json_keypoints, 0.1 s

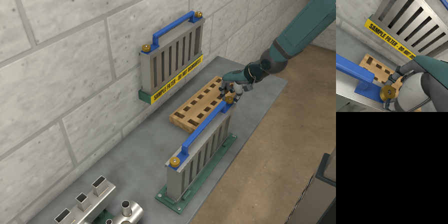R -69 -482 200, 0 0 -100, -29 -96 0, 9, tips 7 30 124, 23 65 125, 6 44 70. Base. Camera 695 -213 844, -61 -42 -67, -58 82 0
{"arm": {"points": [-69.4, -482.5, 319.5, -65.3, -468.1, 199.6, -73.6, -495.9, 199.5], "thumb": [7.4, 30.4, 124.5], "index": [23.4, 64.6, 125.5], "middle": [6.4, 44.0, 70.4]}, "base": [0.0, 0.0, 0.000]}

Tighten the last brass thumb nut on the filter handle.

{"arm": {"points": [-69.6, -481.7, 319.7, -66.8, -471.5, 199.7, -72.5, -490.7, 199.6], "thumb": [17.9, 42.9, 119.9], "index": [17.9, 51.1, 120.5], "middle": [6.4, 44.0, 69.6]}}
